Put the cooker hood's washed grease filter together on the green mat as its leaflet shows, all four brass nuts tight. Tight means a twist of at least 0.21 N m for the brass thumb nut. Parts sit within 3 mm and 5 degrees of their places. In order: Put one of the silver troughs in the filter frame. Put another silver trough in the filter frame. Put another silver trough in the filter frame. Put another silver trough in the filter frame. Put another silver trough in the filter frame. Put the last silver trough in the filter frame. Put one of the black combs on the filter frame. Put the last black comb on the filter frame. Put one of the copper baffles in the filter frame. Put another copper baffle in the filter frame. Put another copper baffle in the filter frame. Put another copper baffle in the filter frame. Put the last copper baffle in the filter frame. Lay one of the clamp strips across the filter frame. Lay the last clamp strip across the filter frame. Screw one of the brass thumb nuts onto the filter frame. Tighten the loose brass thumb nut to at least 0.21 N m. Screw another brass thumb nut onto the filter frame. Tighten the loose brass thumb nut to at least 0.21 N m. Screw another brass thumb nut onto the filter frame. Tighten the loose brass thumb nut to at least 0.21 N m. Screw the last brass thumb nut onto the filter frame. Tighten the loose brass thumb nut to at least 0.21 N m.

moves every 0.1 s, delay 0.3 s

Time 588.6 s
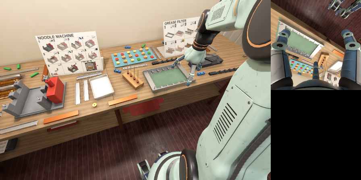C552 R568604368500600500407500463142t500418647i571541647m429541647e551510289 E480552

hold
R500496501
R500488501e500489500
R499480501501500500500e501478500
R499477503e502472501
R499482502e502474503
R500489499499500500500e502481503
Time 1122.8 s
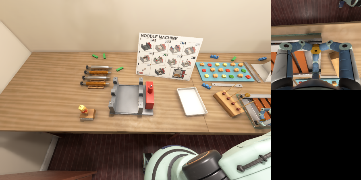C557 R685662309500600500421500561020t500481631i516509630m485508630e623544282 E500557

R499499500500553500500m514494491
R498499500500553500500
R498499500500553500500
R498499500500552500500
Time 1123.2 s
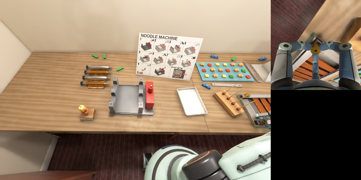C557 R686662309500600500481500598021t500481631i516509631m485508631e624544282 E500557

R498499500500553500500
R498499500500541500500
R499499501500520500500
hold
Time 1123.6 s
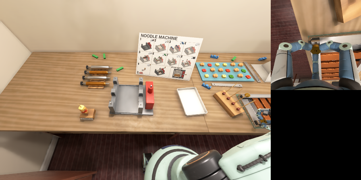C557 R686662308500600500565500576021t500481631i516509631m484508631e623544282 E500557

hold
R498499501500495500500t500507496i490493493m511495493
R498499501500488500500t500502499i496497498m504498498
R498499501500472500500t500499500i501500500m500501500
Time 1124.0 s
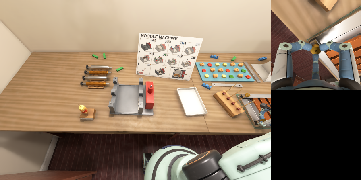C557 R686662308500600500589500546021t500481631i516509631m484508631e624544282 E500557

R499499501500456500500t500497500i503501500m498502500
R499500500500449500500t500495500i505502500m497503500
R499500500500447500500t500494501i506503501m496505500
R500500500500447500500t500496501m496505500
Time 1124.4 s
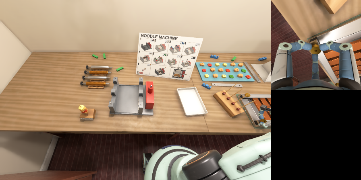C557 R686662308500600500577500564023t500480631i516510631m483508632e624544282 E500557

R500500500500448500500m497503501
R500500500500448500500m499501501
R500500500500448500500
R500500500500448500500
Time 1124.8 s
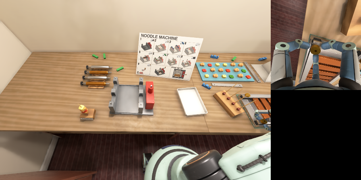C557 R686662308500600500511500599035t500474632i522513632m478513632e624544281 E500557

R500500500500448500500
R500500500500448500500
R500500500500448500500
R500500500500448500500
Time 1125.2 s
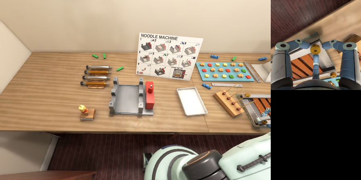C557 R685662308500600500438500578037t500473632i523513632m477514633e624544281 E500557

R500500500500452500500
R500500500500470500500
hold
hold
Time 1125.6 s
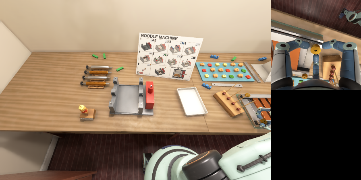C557 R686662308500600500401500511037t500473632i523513632m477514633e624544282 E500557

hold
Rt500505501i496498501m504497500
hold
Rt500505500i496497500m504497500
Rt500504500i495497500m505497500
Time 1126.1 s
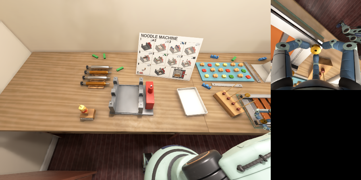C557 R686662308500600500401500484037t500473632i523513632m477514633e624544282 E500557

hold
Rt500498500i500499500m501500500
Rt500506495i490494492m511494492
Rt500514490i481489484m519489484
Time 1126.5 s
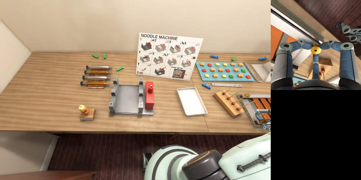C557 R686662308500600500401500484026t500479633i518511633m482510633e624544282 E500557

R500500500500512500500t500516489i478488481m522487481
R500499500500533500500t500514491i481489484m519489484
R500498500500548499500t500511493i484490488m516490488
R500498500500552500500t500508496i489493492m511492492
